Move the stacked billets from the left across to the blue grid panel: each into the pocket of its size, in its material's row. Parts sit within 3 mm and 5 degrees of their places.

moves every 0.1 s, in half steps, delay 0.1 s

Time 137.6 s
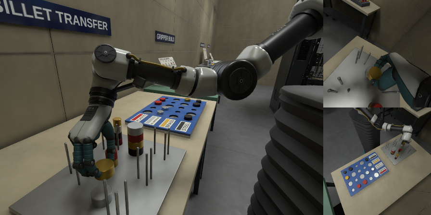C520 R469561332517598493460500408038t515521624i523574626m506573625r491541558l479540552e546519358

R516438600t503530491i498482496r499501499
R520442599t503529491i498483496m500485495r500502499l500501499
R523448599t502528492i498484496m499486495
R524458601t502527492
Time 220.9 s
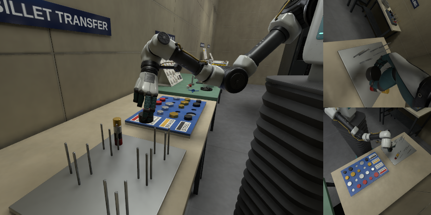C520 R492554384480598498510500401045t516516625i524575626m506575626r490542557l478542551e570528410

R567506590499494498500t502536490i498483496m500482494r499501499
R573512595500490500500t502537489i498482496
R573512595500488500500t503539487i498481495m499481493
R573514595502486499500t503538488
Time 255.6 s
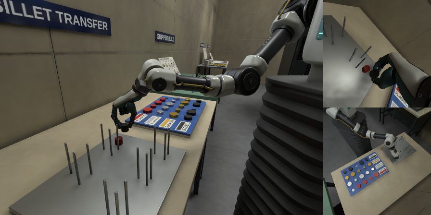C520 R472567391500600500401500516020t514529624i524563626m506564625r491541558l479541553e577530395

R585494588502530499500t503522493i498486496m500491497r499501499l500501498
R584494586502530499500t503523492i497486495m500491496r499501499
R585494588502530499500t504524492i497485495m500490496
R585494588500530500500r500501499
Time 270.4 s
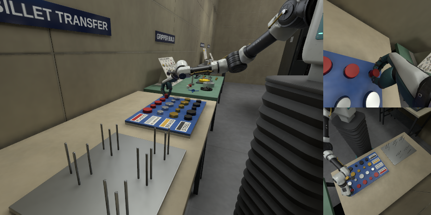C520 R512577528500600500427500568020t515529624i524564625m506564624r490543555l478542551e606515481

R500508497
R502508499
R502506499
R500502497
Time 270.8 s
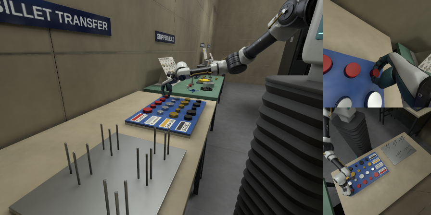C520 R512579528500600500427500568020t515529624i524564625m506564624r490543555l478542551e605516480

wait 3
Rt501514496i498492498m500494498
R503494498t500503499i500498499m500499499
Rt500499500i500502500m500501500
R502490499t500497500i500504500m500503500
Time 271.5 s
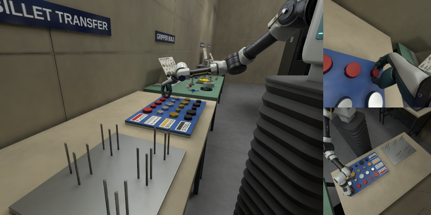C520 R512579527500600500427500568022t515528624i524564625m506565625r490543555l478542551e605517480

R500478497t500493500i500507500m500507500r500499501l500500501
R499458496t500484500i500516500m500517500r500498504l500499504
R495434491t501487500i500512500m500513500r500497505l501497504
R488416482r500499506l500499504
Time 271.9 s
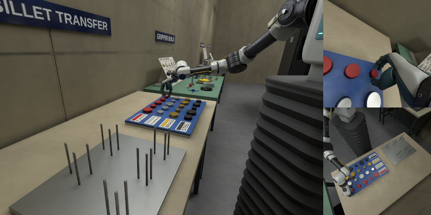C520 R512576527500600500427500568036t514521624i524572625m506572625r490542557l478541552e606515482

R478406472t500498500m500501500r500499504
R471404464l500500502
R466404461r500500502
R469408461r500500502l500500502
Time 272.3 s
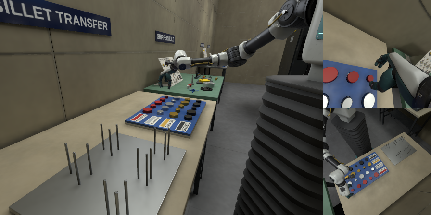C520 R507557522500600500427499568052t515513624i524580625m506580625r490540563l478540556e605505487

R474424467r500500502l500500502
R481442477r500500502
R492468486r500500502
R498486494l501500501
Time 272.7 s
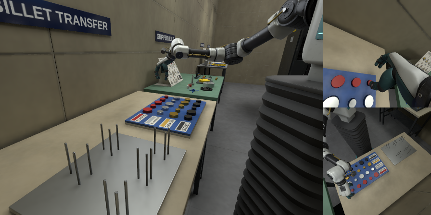C520 R502543517500600500427500568052t515513624i524580625m506580625r490540565l478540558e601504487

hold
hold
hold
hold
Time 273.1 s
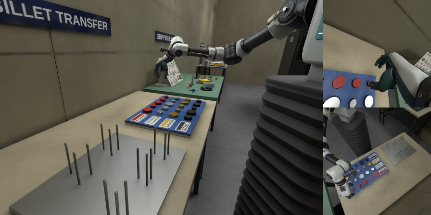C520 R502543517500600500427500568052t515513624i524580625m506580625r490540566l479540559e600504487

hold
hold
hold
hold
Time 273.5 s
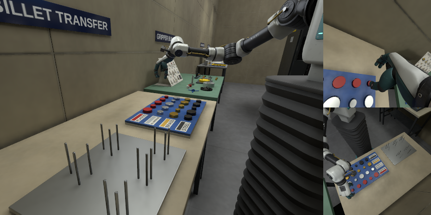C520 R502543517500600500427500568052t515513624i524580625m506580625r490540566l479540559e600504487

hold
hold
hold
hold
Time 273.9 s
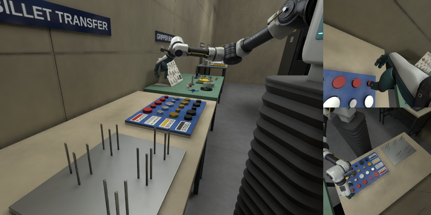C520 R502543517500600500427500568052t515513624i524580625m506580625r490540566l479540559e600504487

done
